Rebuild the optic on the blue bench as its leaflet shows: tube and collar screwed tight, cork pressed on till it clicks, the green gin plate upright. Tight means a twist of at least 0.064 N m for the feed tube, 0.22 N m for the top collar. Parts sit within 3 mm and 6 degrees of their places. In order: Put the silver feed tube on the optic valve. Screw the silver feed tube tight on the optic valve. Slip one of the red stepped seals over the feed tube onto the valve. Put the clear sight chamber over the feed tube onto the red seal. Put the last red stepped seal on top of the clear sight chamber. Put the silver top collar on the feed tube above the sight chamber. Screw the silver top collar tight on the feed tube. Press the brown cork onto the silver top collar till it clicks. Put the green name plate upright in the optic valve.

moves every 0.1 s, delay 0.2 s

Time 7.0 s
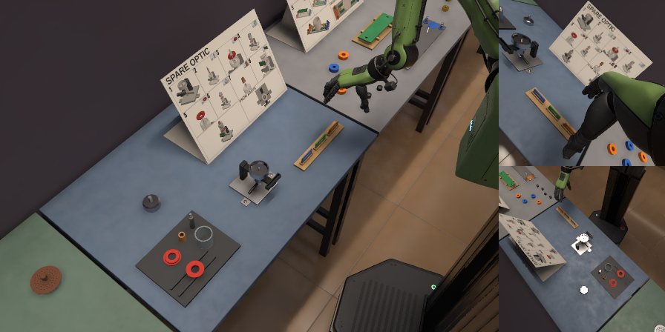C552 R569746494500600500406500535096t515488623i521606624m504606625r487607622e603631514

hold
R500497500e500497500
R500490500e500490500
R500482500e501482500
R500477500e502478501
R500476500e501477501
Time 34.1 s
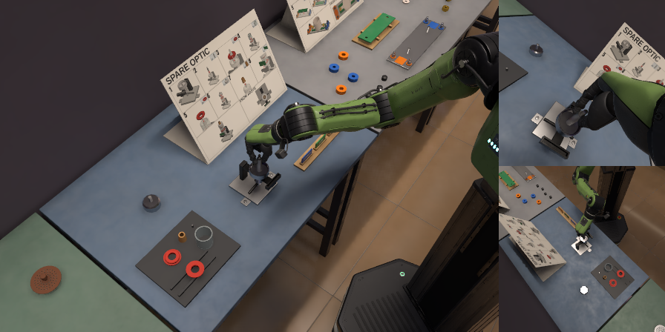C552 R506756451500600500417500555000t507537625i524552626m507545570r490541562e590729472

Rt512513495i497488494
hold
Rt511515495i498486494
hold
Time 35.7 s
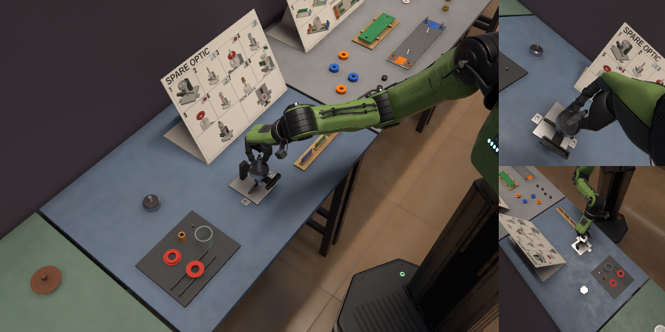C552 R506756451500600500417500555000t505537624i526553625m507545570r490541562e590729472

Rt512508498i496490496
Rt513509497
Rt512511496i496489494
Rt512512496i496488494
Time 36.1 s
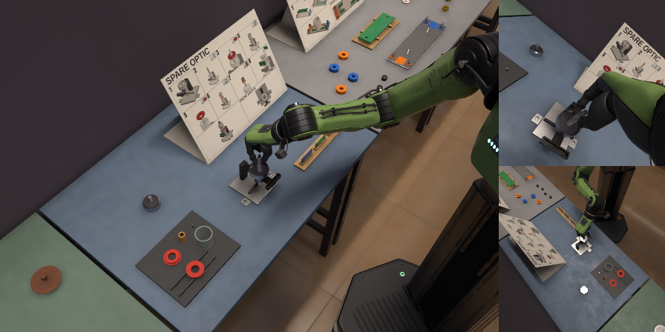C552 R506756451500600500417500555000t507536624i523553626m507545570r490541562e590729472

Rt512514495
hold
Rt508516494
Rt507517494
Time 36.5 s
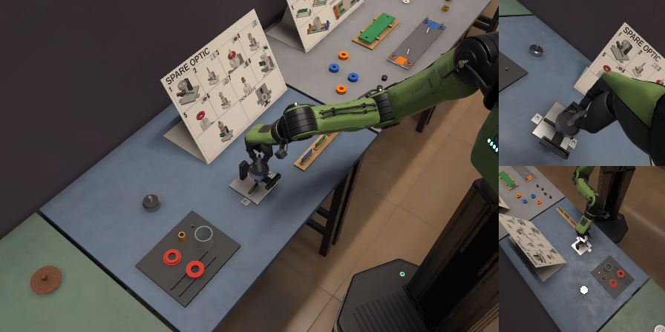C552 R506756452500600500417500555002t513533625i518556626m507545570r490541562e590729472

Rt502499500i498501500
Rt502496500i497505500
Rt502496500
Rt498497500i503503500
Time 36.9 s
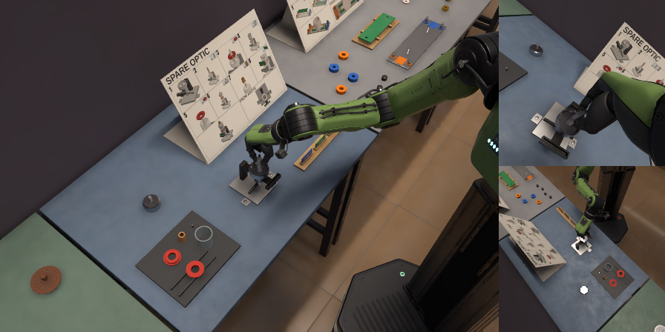C552 R506756452500600500417500555004t514532624i517557626m507545570r490541562e590729472

Rt492500500i507500500
Rt488504500i510496500
Rt490506500i509494500
Rt497508500i503493499
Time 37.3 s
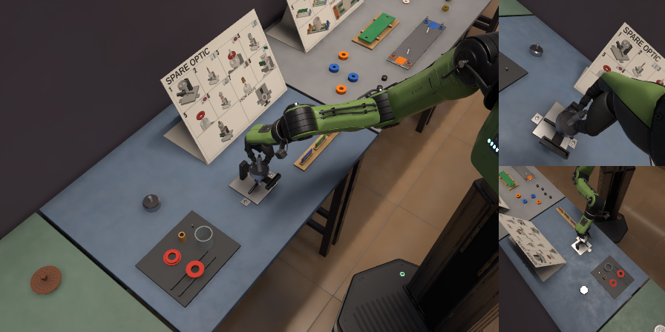C552 R506756451500600500417500555008t510529624i521560626m507545570r490541562e590729472

Rt506511499i497489497
Rt511514497i493486495
Rt513509498i495490496
hold
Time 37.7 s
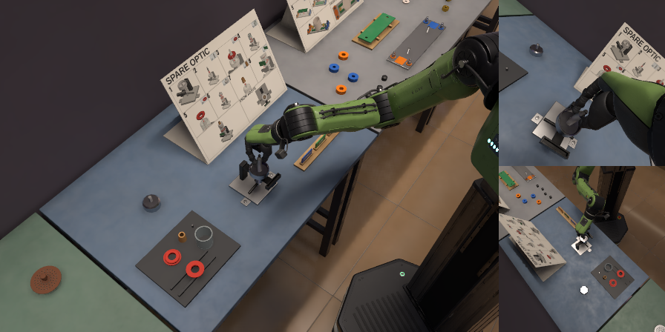C552 R506756451500600500417500555000t506537625i525552625m507545570r490541562e590729472

Ri497490496
Rt512511497i497489495
Rt512512496i496488495
Rt512513495i497487494
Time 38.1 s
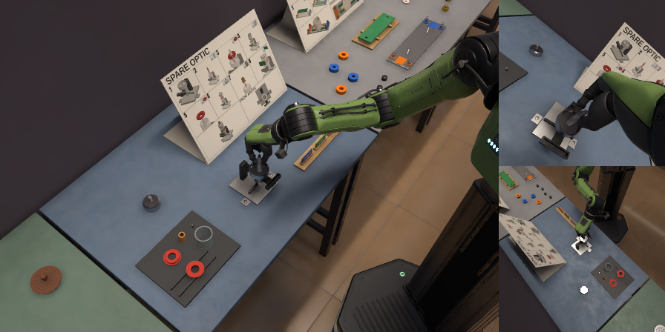C552 R506756452500600500417500555000t508536625i523553626m507545570r490541562e590729472

Rt511514495i497487494
hold
Rt510516494
Rt504500500i499501500
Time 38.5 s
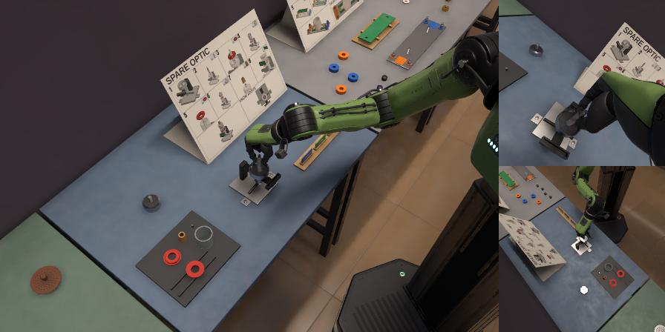C552 R506756452500600500417500555002t511533625i518555626m507545570r490541562e590729472

Rt503497500i499503500
Rt502496500i499505500
Rt499497499i500503499
Rt494499500i505501500
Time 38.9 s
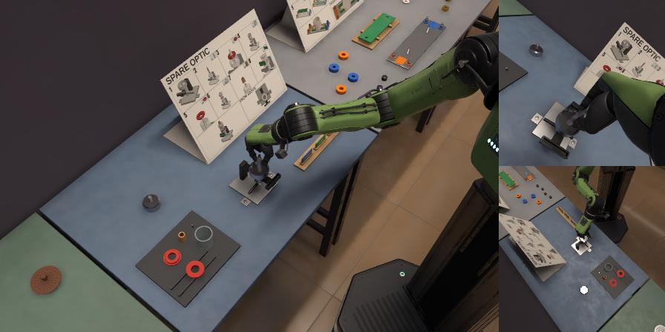C552 R506756452500600500417500555006t515531625i516558626m507545570r490541562e590729472

Rt489503500i509498500
Rt489506500i511495500
Rt494507499i506494499
Rt502509499i499491498
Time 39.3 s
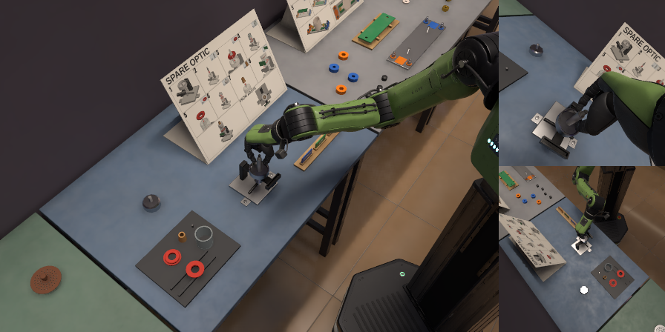C552 R506756451500600500417500555007t507530625i523559626m507545570r490541562e590729472

Rt509512498i494487496
Rt512513497i494486495
Rt513508499i496490497
Rt512508498
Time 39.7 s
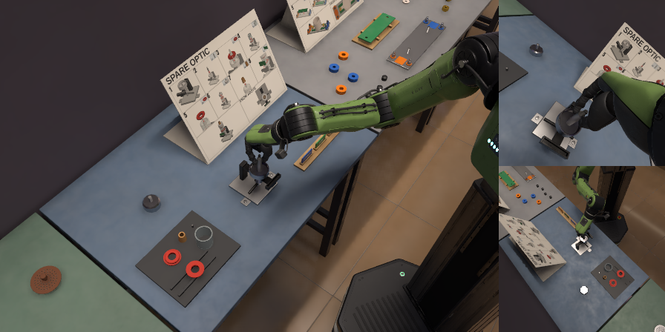C552 R506756451500600500417500555000t506537624i525552625m507545570r490541562e590729472

Rt512509497i496490495
Rt512511496i496488494
Rt512512496i496488494
Rt512514495
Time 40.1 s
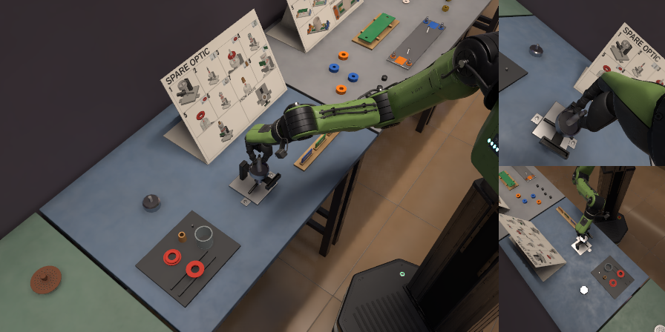C552 R506756452500600500417500555000t508535624i523553626m507545570r490541562e590729472

Ri497487494
hold
Rt509516495
Rt503499500i499502500
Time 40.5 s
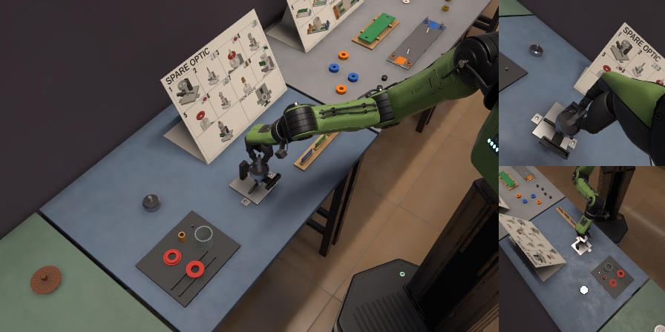C552 R506756452500600500417500555002t512533624i517556626m507545570r490541562e590729472

Rt502496500i499505500
Rt502495500
Rt497497500i504502500
Rt491501500i508499500
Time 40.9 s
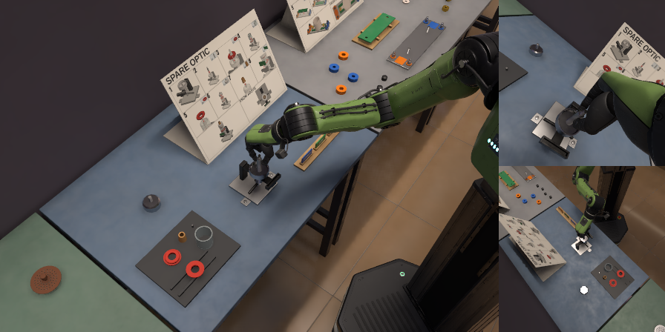C552 R506756452500600500417500555006t515530624i516559626m507545570r490541562e590729472

Rt489505500i511496500
Rt492507500i508494500
Rt499508499i502492499
Rt507511499i496488497
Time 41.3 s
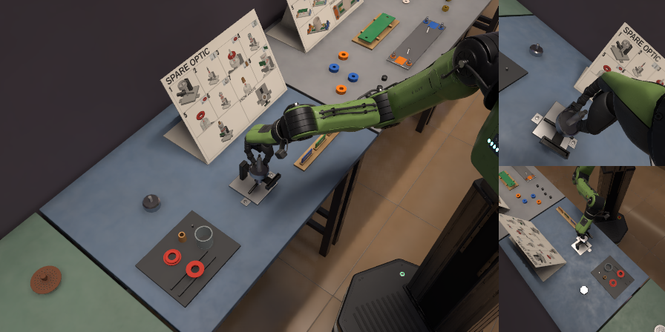C552 R506756451500600500417500555005t506531625i526558626m507545570r490541562e590729472

Rt511513498i493486495
Rt513509499i495490496
Rt512508498
R500500500t512510497i496490495
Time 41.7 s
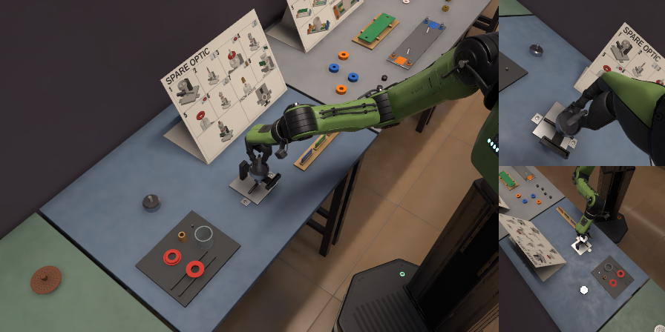C552 R506756451500600500417500555000t506537625i524552626m507545570r490541562e590729472

Ri496489494
Rt511512496i496488494
Rt511514495
hold
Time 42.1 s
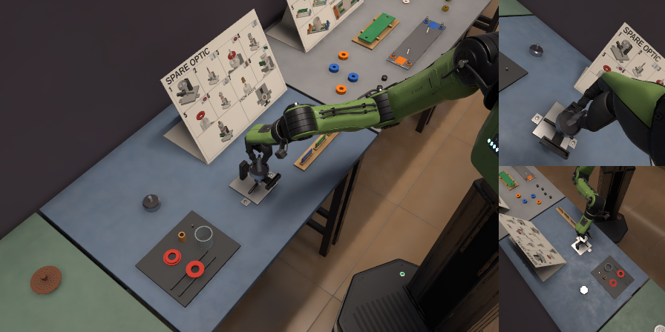C552 R506756451500600500417500555000t509535625i522554625m507545570r490541562e590729472

Rt510516494i498486494
hold
Rt504500500i497501500
Rt503497500i500504500
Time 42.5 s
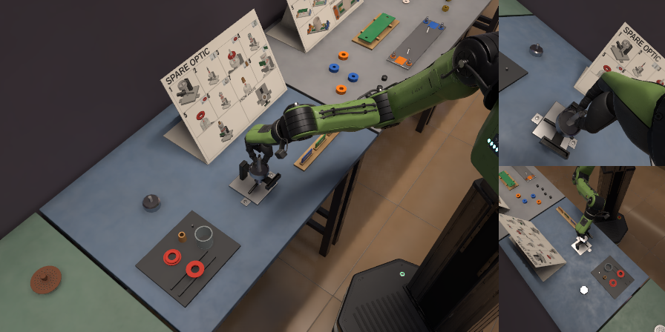C552 R506756451500600500417500555002t514533625i516556625m507545570r490541562e590729472

Rt501496500i499505500
Rt498497500i502503500
Rt493500500i507500500
Rt489503500i510497500
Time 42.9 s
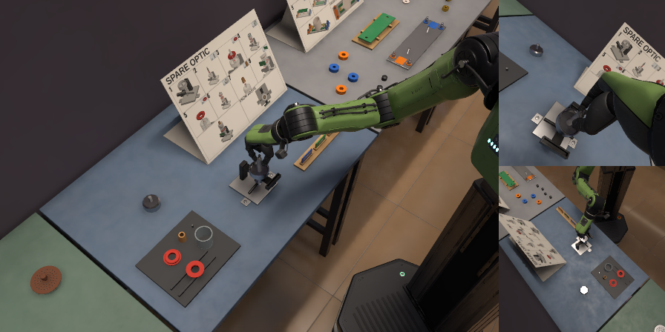C552 R506756451500600500417500555008t516529625i516560625m507545570r490541562e590729472

Rt489506500i509495500
Rt495507499i504493499
Rt504510499i498490498
Rt511513498i494486496
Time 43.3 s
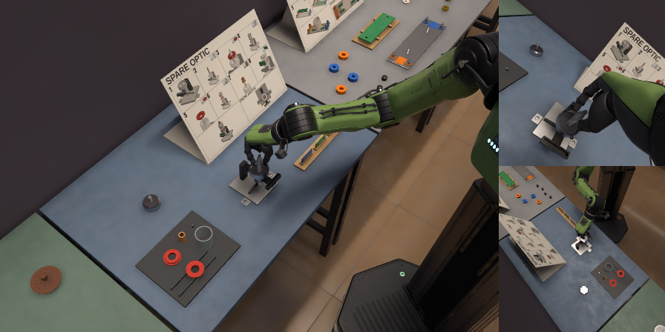C552 R506756451500600500417500555003t504533625i527557626m507545570r490541562e590729472

Rt511513497i494486495
Rt513508498i496490496
hold
Rt513510497i496490495
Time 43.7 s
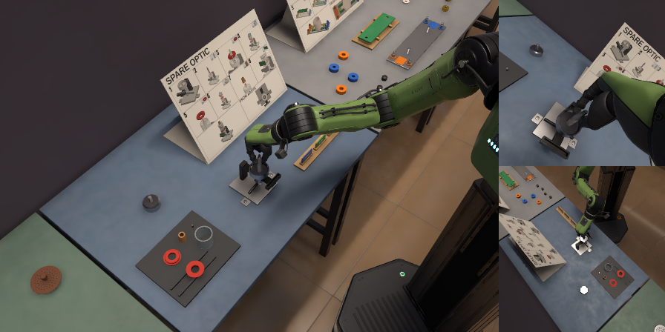C552 R506756451500600500417500555000t506538624i524552626m507545570r490541562e590729472

Rt512511496i495489494
Rt512513496
Rt511514495
hold
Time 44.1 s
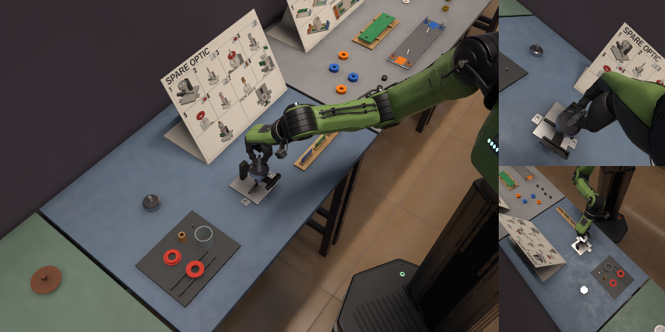C552 R506756451500600500417500555001t510534625i519555626m507545570r490541562e590729472

Rt509516494
hold
Rt502498500i498503500
Rt502495500i498505500
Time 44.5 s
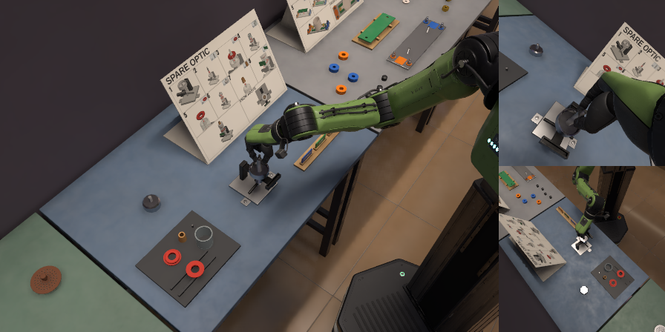C552 R506756452500600500417500555002t514533624i518556626m507545570r490541562e590729472

Rt501496500
Rt495498500i504502500
Rt490502500i509498500
Rt489505500i511495500
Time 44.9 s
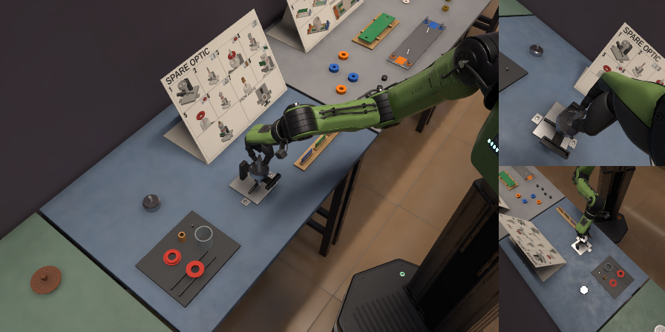C552 R506756451500600500417500555008t515529624i516560626m507545570r490541562e590729472

Rt493507500i507494500
Rt500509499i500492498
Rt508512498i495488496
Rt511513497i493486495
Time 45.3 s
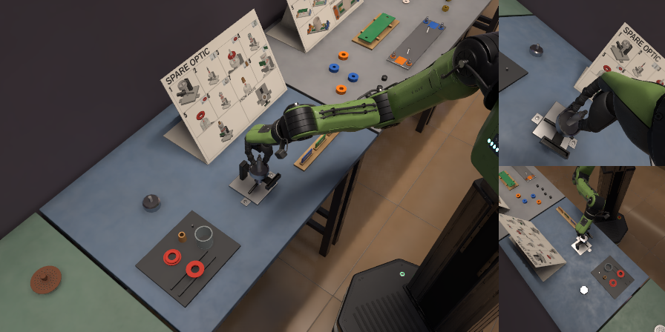C552 R506756451500600500417500555001t504534625i528555626m507545570r490541562e590729472

Rt513508499i495490497
Rt512508498
Rt512510497i497490495
Rt512511496i497489494
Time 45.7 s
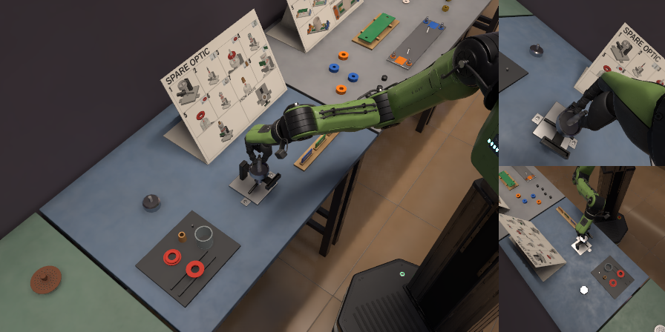C552 R506756451500600500417500555000t507536625i523553626m507545570r490541562e590729472

Rt512513496i497488494
Rt511514495
Rt511515495i498486494
hold
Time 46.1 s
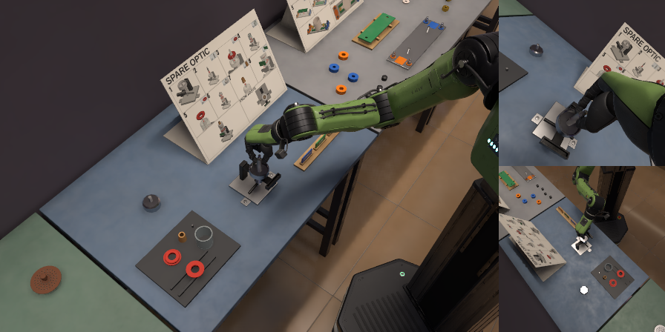C552 R506756451500600500417500555001t510534624i520555625m507545570r490541562e590729472

Rt509516494
Rt503499499i499502500
Rt501496499i499505500
hold
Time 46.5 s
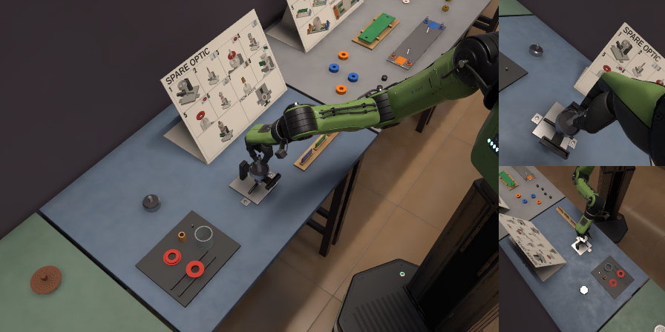C552 R506756452500600500417500555003t515533624i516556625m507545570r490541562e590729472

Rt497498500i503503500
Rt492500500i508500500
Rt488504500i510496500
Rt490506500i509494500
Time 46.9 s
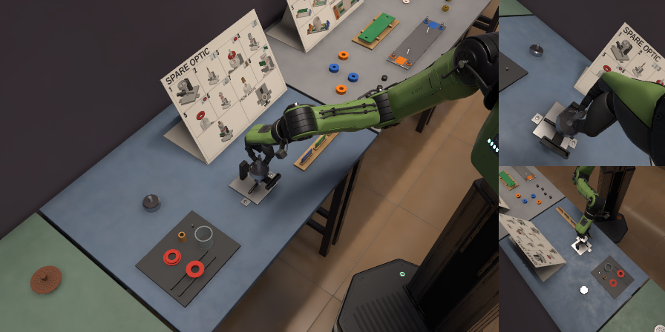C552 R506756451500600500417500555009t514529624i518561625m507545570r490541562e590729472

Rt497508500i503493499
Rt506511499i497489497
Rt511513498i493486495
Rt513508499i495490497
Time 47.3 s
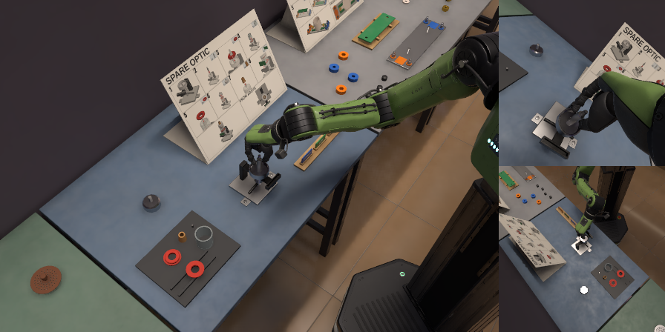C552 R506756451500600500417500555000t504536624i527553625m507545570r490541562e590729472

hold
Rt512509498i496490496
Rt512510497i496489495
Rt512512496i496488494
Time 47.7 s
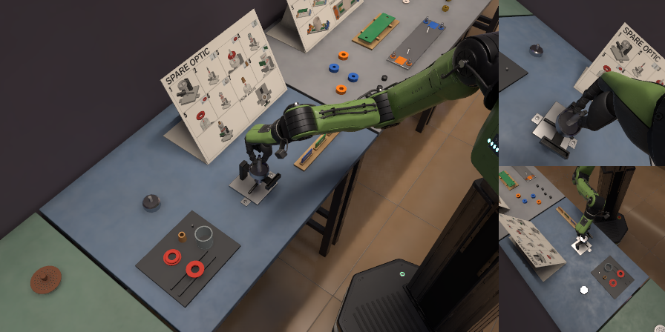C552 R506756451500600500417500555000t507536625i524552626m507545570r490541562e590729472

Rt512513495
Rt512515495
Ri499486494
hold
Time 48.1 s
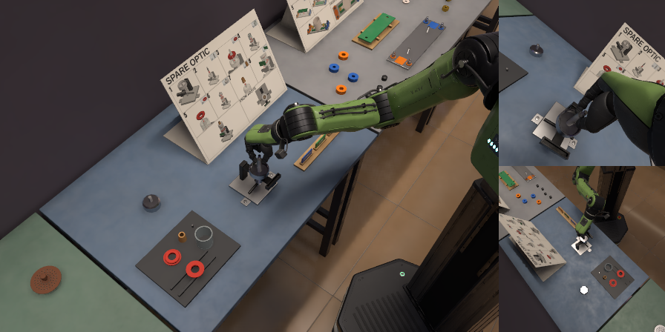C552 R506756451500600500417500555001t510534624i520555626m507545570r490541562e590729472

Rt505515495
Rt503509497i499492497
Rt503499499i498501499
Rt504495500i498505500
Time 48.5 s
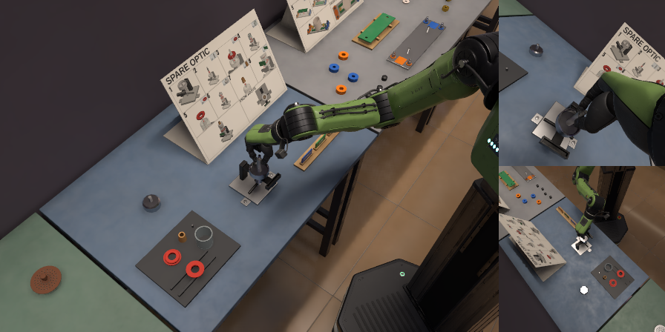C552 R506756451500600500417500555002t513533625i518556626m507545570r490541562e590729472

Rt503496500
hold
Rt499499500
hold
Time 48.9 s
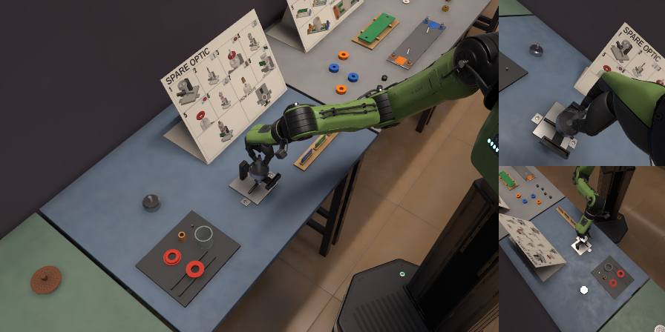C552 R506756451500600500417500555009t516528624i516560626m507545570r490541562e590729472

Rt500501500
Rt500502500i500502500m499500502r500499503
Ri500503500r500499505
Rt500502500i500498500m500499504
Rt499505500i500494500m500499503
hold
Rt499500500i501493500
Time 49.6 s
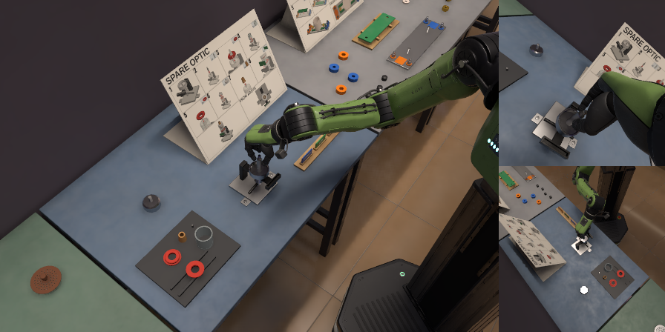C552 R506756451500600500417500555008t515530624i516562626m506544572r490540566e590729472

Rt501504499i501495499r500500499
Rt501510497i502490496m500500498r500500498
Rt502515495i503486493m500500497r500500497
Rt501516495i502486494m500500497r500500497
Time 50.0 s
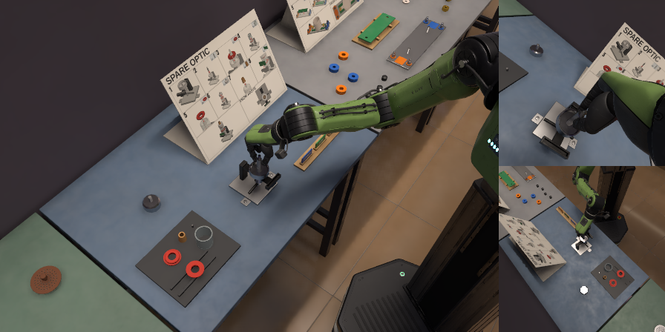C552 R506756451500600500417500555004t515531625i516557627m506544574r490540566e590729472

Rm500500497r500500497
Rm500500497r500500497
Rt502514496m500500497r500500497
Rm500500497r500500497
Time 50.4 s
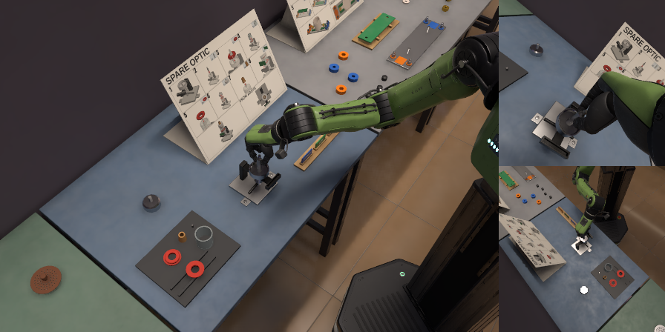C552 R506756451500600500417500555002t515533624i516556625m506544571r490540563e590729472

hold
Rm500500497r500501497
hold
Rm500500497
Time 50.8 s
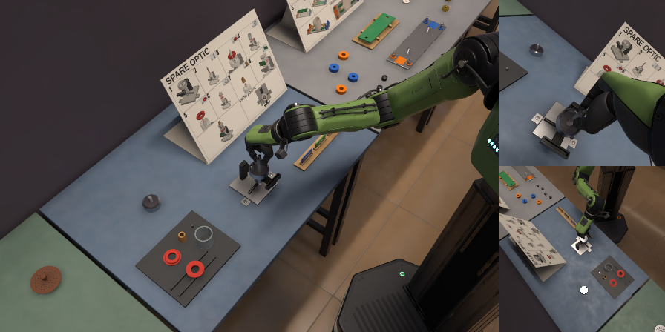C552 R506756451500600500417500555002t515533624i516556625m506544567r490540559e590729472

Rm500500497r500501499
hold
hold
hold
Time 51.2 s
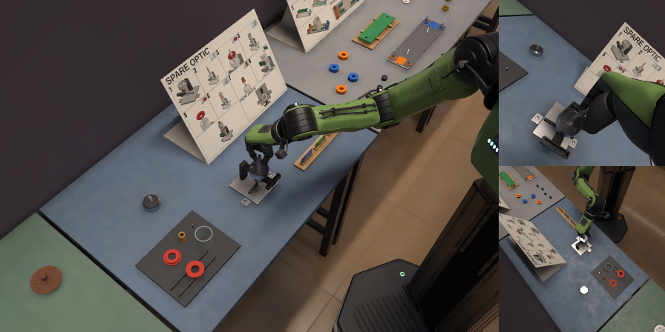C552 R506756451500600500417500555002t515533624i516556625m506544564r490541557e590729472

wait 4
Rt501511497i502489496m500500501r500500501
Rt500498500i500502500m500500502r500499502
Rt499495500i500505500m500500503
Rt496496500i504503500r500499502
Rt492500500i508500500m500500502r500500502
Rt490504500i510496500m500500502r500500502
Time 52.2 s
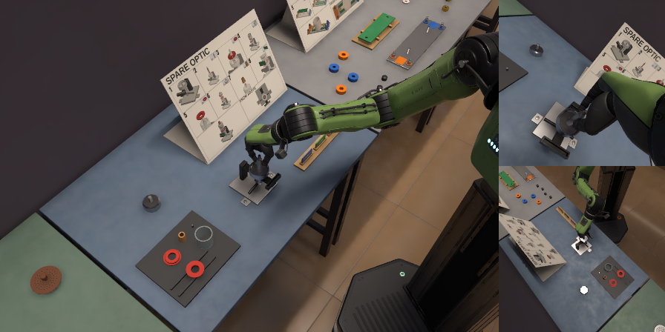C552 R506756451500600500417500555007t514530624i516559625m506544565r490541558e590729472

Rt491506500i508495500r500500502
Rt498508500i502493499m500500502
Rt506511499i496489497r500500501
Rt512514497i493486495r500500501
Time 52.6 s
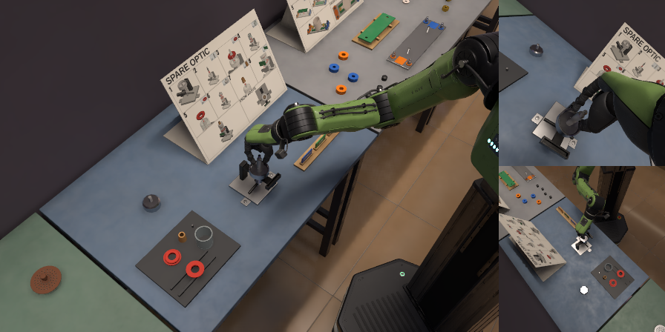C552 R506756451500600500417500555002t503533624i528556626m506544568r490541561e590729472

Rt513508499i495490497
hold
Rt512509498m500500501
R500500500500500500500t512510497i496489495
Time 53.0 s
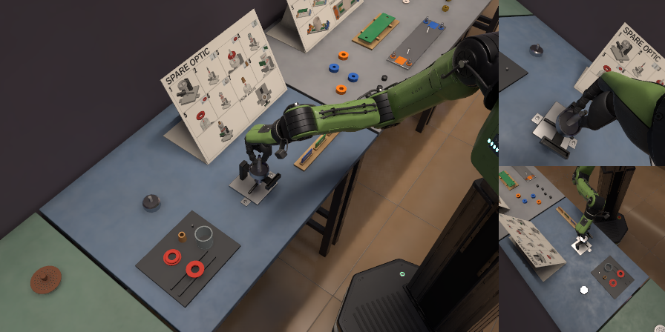C552 R506756451500600500417500555000t506537625i524552626m506544569r490541562e590729472

Rt512511496i496488494
Rt512513495r500500501
R501500500i497487494
Rt511515495
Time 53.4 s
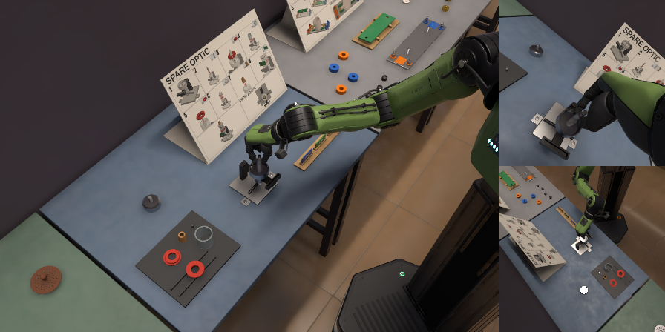C552 R506756451500600500417500555000t508534625i522553626m506544570r490541562e590729472

Rt511516495
Rt505500500i498501500
Rt504497500i499504500
Rt502496500i499505500
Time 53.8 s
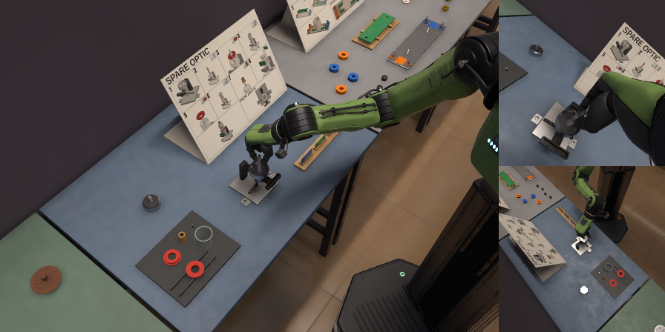C552 R506756452500600500417500555003t514532625i516556626m506544570r490541563e590728472

Rt499497499i502503499
Rt493499500i506501500
Rt489503500i510497500
Rt489506500i510495500
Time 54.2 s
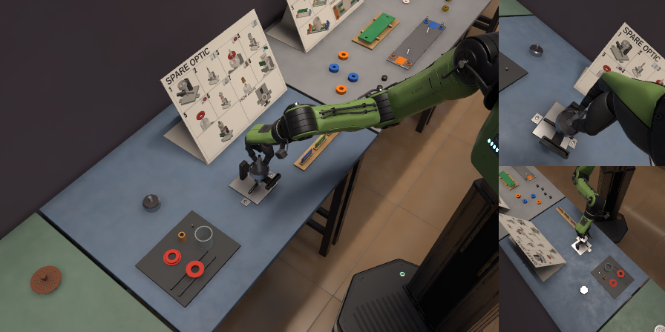C552 R506756451500600500417500555008t515529624i517560625m506544570r490541563e590729472

Rt495507499i505493499
R500500500t503510499i498491498
Rt510513498i494487496
Rt511513497i493486495
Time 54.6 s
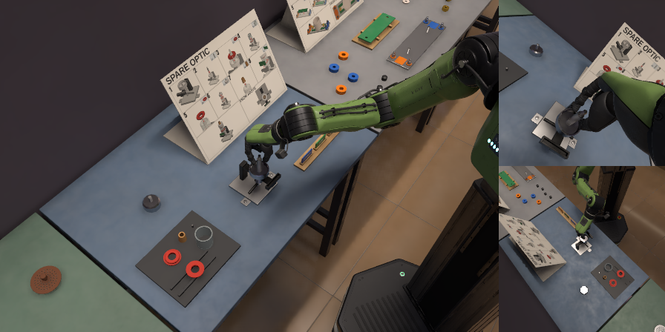C552 R506756451500600500417500555000t504535624i527554625m506544570r490541563e590729472

Rt512508499i495490497
Rt512508498i496490496
Rt513510497i498490495
Rt512512496i497489494
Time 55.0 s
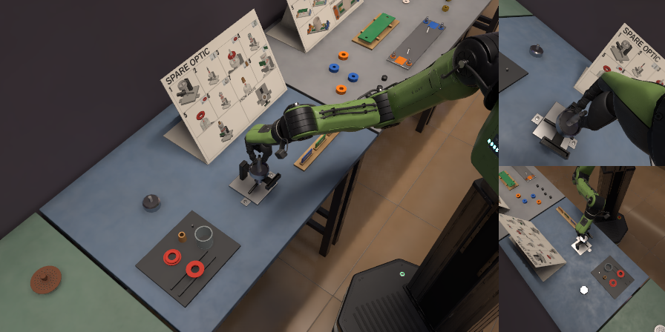C552 R506755451500600500417500555000t507536625i522553626m506544570r490541563e590728472

Ri497488494
Rt510514495
Ri499486494
Rt509516494
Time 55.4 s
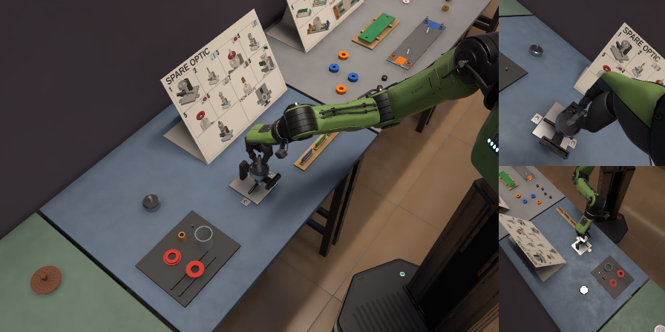C552 R506756452500600500417500555001t511534625i519556626m506544570r490541563e590729472

hold
Rt502498500i499502500
Rt502495500i499505500
Rt501495500
